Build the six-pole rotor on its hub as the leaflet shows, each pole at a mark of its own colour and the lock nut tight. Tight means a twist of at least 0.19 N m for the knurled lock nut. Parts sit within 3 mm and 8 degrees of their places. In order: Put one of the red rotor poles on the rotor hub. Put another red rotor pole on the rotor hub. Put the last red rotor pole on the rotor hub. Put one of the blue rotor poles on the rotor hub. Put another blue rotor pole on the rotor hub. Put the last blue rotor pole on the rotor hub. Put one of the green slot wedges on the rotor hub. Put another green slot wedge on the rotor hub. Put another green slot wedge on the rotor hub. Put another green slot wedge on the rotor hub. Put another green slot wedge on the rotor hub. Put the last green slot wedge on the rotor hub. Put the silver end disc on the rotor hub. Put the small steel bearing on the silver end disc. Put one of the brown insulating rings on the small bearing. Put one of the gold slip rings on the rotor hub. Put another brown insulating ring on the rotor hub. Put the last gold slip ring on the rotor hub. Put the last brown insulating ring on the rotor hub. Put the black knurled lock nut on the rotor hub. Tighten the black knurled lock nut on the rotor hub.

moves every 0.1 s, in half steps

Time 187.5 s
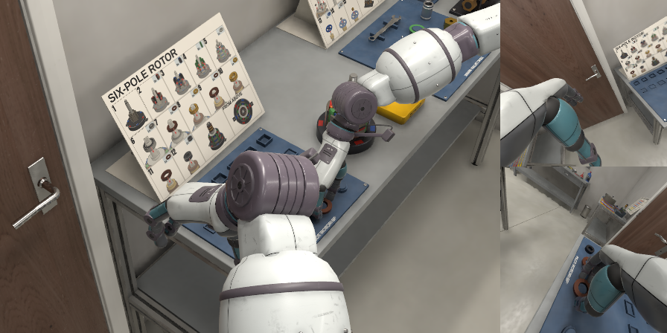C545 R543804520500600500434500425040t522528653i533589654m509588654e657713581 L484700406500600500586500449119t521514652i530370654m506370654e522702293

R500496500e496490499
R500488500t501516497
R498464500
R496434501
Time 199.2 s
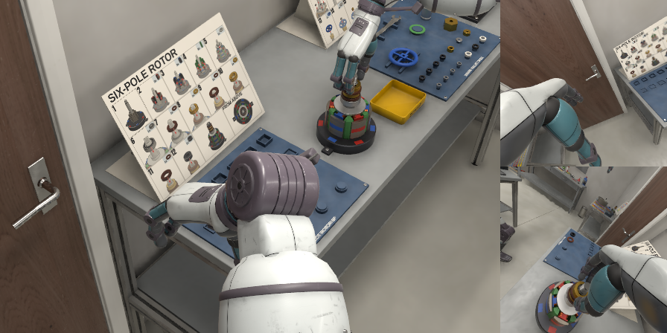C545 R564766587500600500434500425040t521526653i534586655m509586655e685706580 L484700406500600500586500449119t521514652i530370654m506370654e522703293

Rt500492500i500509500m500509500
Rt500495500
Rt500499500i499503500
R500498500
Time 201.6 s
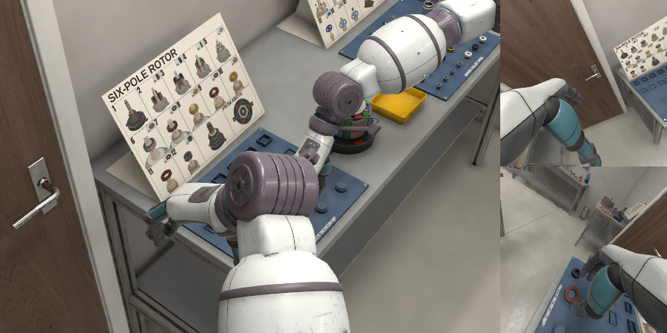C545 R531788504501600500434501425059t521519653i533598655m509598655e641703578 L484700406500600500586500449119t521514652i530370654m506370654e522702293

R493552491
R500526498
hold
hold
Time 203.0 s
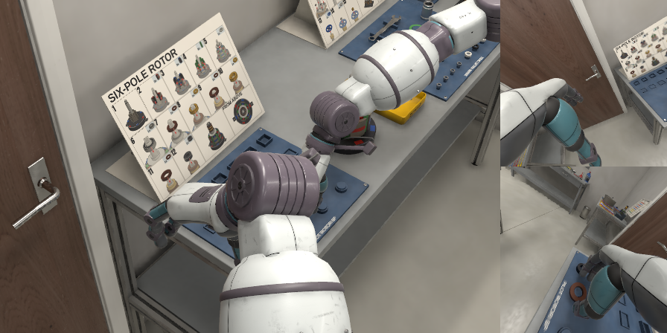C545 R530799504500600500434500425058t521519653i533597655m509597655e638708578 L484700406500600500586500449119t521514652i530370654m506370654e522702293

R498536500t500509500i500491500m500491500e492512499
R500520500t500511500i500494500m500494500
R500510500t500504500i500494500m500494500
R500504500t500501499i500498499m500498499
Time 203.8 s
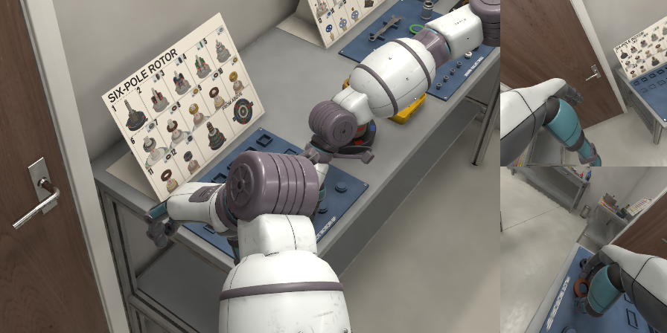C545 R530804504500600500434500425041t521527653i534588654m509588654e637710577 L484700406500600500586500449119t521514652i530370654m506370654e522702293

hold
Ri499492498
R500498500
R500490500
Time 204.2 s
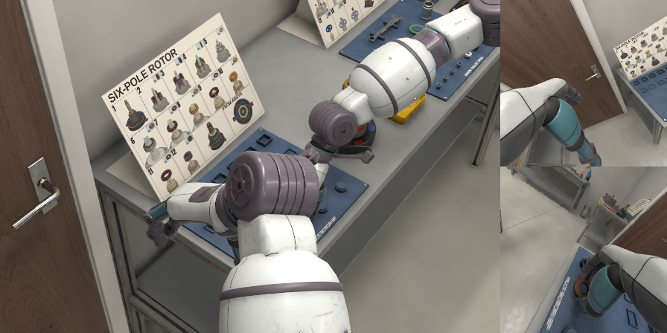C545 R530804504500600500434500425040t521527653i534588654m509588654e637710577 L484700406500600500586500449119t521514652i530370654m506370654e522702293

R500468500
R500438500e512470502
R499408504e520456503
R501388508e522448502
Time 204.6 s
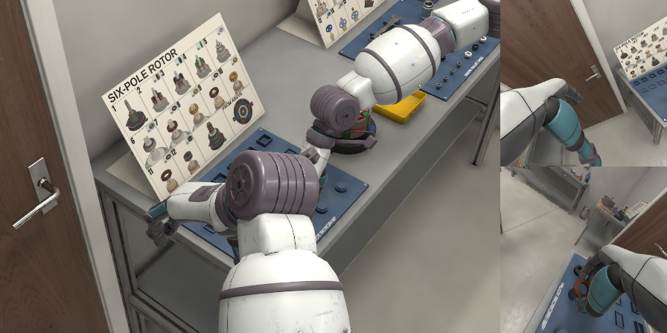C545 R530791504500600500434500425040t521527653i534588654m509588654e639705578 L484700406500600500586500449119t521514652i530370654m506370654e522702293

R505378519e532454503
R509374532e544456505
R520386550e556468507
R529398570e564472506
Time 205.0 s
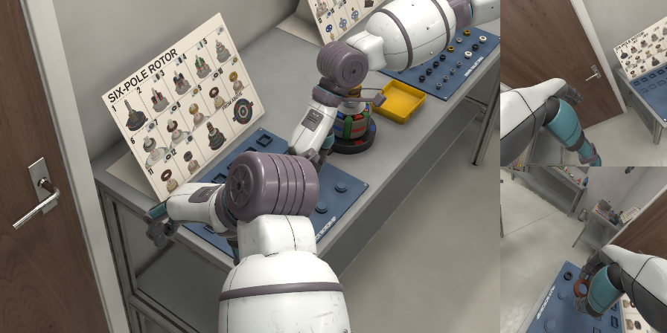C545 R532767511499600500434500425040t521527653i534588654m509588654e647697579 L484700406500600500586500449119t521514652i530370654m506370654e522702293

R540422590e576488508
R547444607e580500507
R550466618e580510507
R551480622e574514504
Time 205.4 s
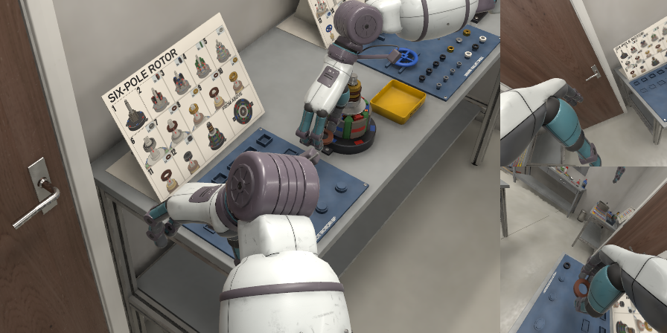C545 R541756532499600500434500425040t521527653i534588654m509588654e663696580 L484700406500600500586500449119t521514652i530370654m506370654e522702293

R549486623e567514501
R549488622e559514499
R549488622e551510498
R551490622e545510497
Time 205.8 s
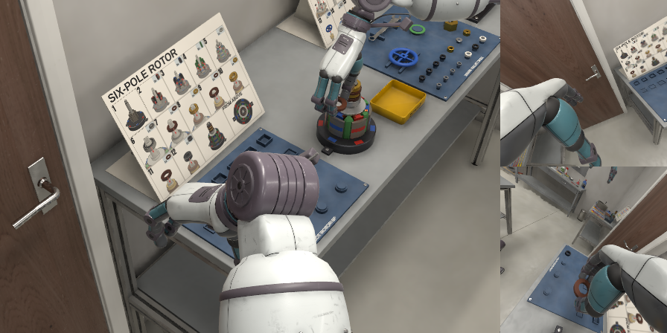C545 R551753556499600500434499425040t521527653i534588654m509588654e676699581 L484700406500600500586500449119t521514652i530370654m506370654e522702293

R551492624e539508496
R549494623e531508497
R544498615e523506498
R541504596e516508499
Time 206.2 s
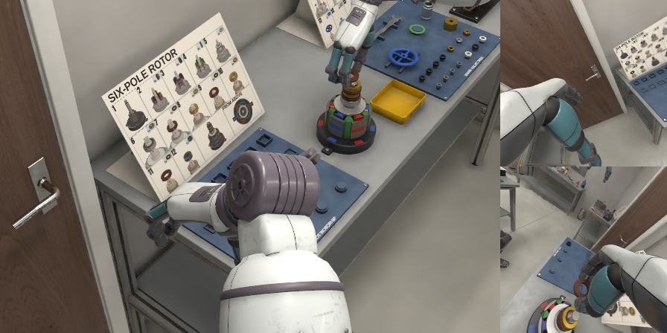C545 R560752580499600499434499425040t521527653i534588654m509588654e683701580 L484700406500600500586500449119t521514652i530370654m506370654e522702293

R533516570e514506498
R523530544
R512530524
R505520509
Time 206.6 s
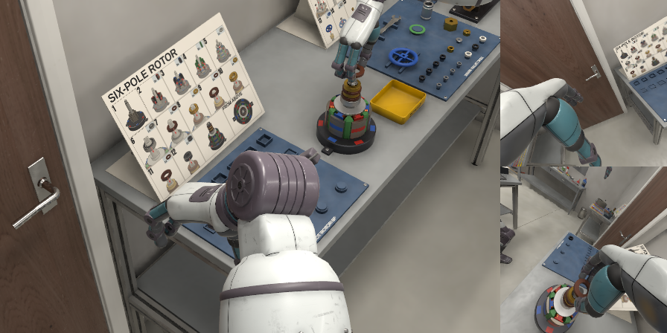C545 R564757588500600500434500425040t521527653i534588654m509588654e685702580 L484700406500600500586500449119t521514652i530370654m506370654e522702293

hold
hold
R500500500
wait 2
R500516500
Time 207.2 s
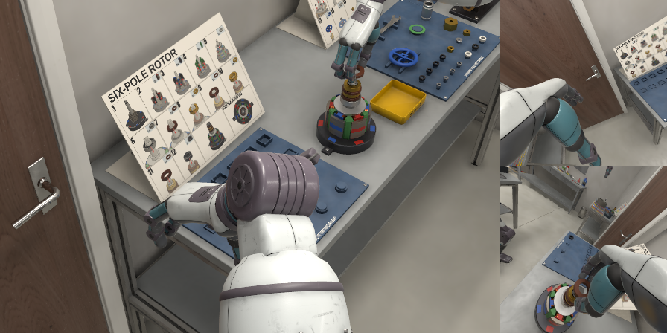C545 R564757588500600500434500425040t521527653i534588654m509588654e685703580 L484700406500600500586500449119t521514652i530370654m506370654e522702293

R500530500t501512498i499494499m500495499
R502538500t500504500i500498500m500498500
R500530502t500499500i500501500m500501500
R500522500
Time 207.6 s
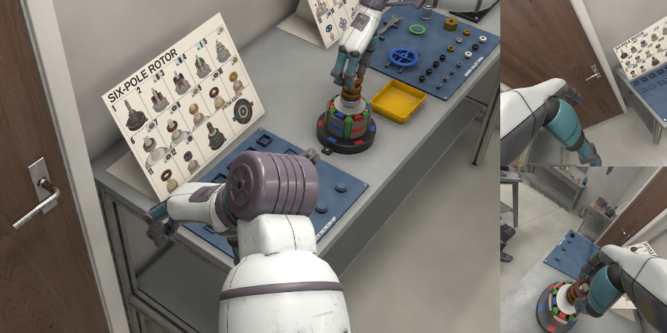C545 R564763588500600500434500425042t521526653i534588655m509588654e685705580 L484700406500600500586500449119t521514652i530370654m506370654e522702293

R498510500i500501500
Rt500499500i500501500m500501500
R500500500t500497500i500503500m500503500
Rt500493500i500508500m500508500
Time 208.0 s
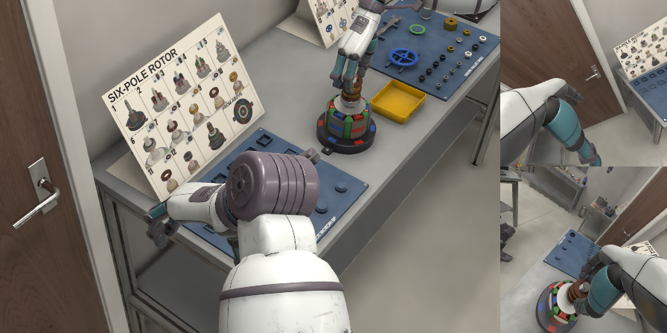C545 R564765588500600500434500425046t521524653i534590654m509590654e685705580 L484700406500600500586500449119t521514652i530370654m506370654e522702293

Rm500508500
Rt501496500
Ri500502500
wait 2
R502498500
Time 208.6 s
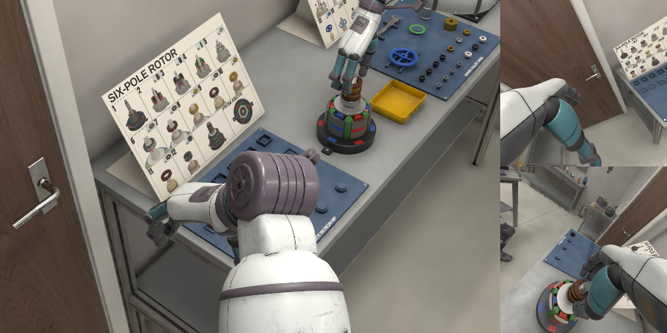C545 R564765588500600500434500425060t521518653i534598654m509598654e685705580 L484700406500600500586500449119t521514652i530370654m506370654e522702293

hold
hold
hold
R498470500
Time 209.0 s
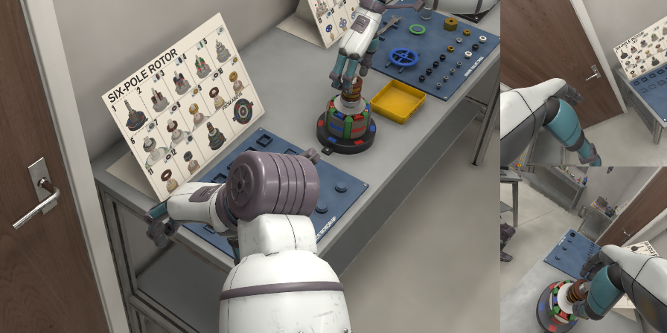C545 R564764588500600500434500425060t521518653i534598654m509598654e685705580 L484700406500600500586500449119t521514652i530370654m506370654e522702293

R495442493500496500500
R481424465500486500500e482472501
R469438430500474500500t500501500i500499500m500499500e459474503
R452468399500466500500e444476505
